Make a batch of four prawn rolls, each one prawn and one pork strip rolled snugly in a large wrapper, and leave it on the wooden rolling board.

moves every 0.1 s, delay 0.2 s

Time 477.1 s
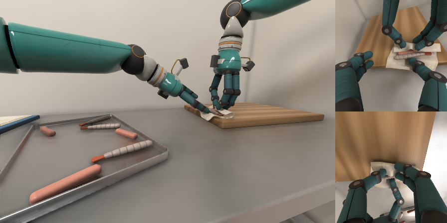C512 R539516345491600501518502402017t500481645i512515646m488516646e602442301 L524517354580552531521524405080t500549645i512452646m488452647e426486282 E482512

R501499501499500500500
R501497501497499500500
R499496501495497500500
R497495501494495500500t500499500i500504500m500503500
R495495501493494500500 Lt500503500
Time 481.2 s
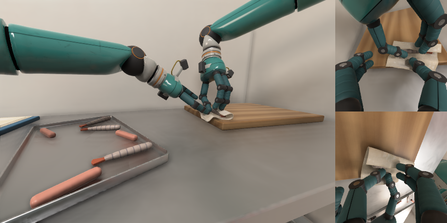C512 R534517344498592461538465414022t500480646i512519646m488519646e584448313 L524518354580552531521524405080t500549645i512452646m488452647e427487281 E482512

hold
R500501500
Lt500502501
hold
hold
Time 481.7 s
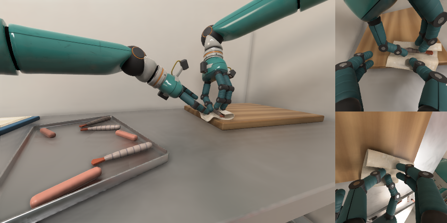C512 R535517345497592461537465414022t500480646i512519646m488519646e585448312 L524518354580552531521524405080t500549645i512452646m488452647e426487281 E482512

hold
hold
hold
R500500500499501500500
R499499499498501500500
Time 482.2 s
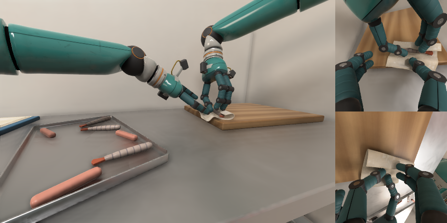C512 R535518344497592461537465414022t500480646i512519646m488519646e585448312 L524517354580552531521524405080t500549646i512452646m488452647e426487281 E482512

R499499498497501500500
R499499497497502500500
R499500496498502500500 Lt500502499
R499500496498501500500
R500500496498501500500
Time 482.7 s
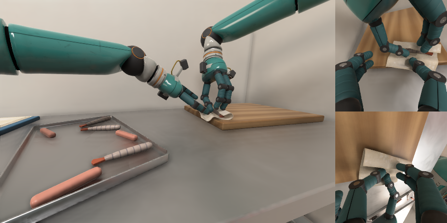C512 R534517343496590458535461414022t500480646i512519646m488519646e585449313 L524517354580552531521524405080t500549646i512452646m488452647e426487281 E482512

R500500496498501500500
R500500497498502500500e499497499
R501501497498502500500
R502501497498502500500 Lt500502501
R503500498498502500500
